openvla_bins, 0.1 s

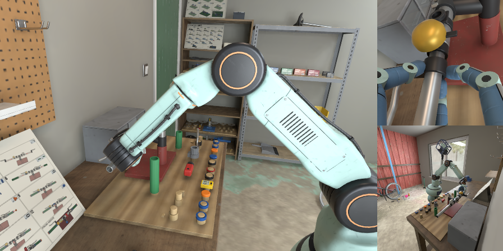R -209 97 856, -17 11 98, 59 81 1, 22, tips 0 -30 145, 12 9 145, -10 6 144. Base. Camera 1410, 5 -94 -34

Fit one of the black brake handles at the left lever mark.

128 128 129 128 128 128 13 128 128 128 128 128 128 128 128 128 128 128 128
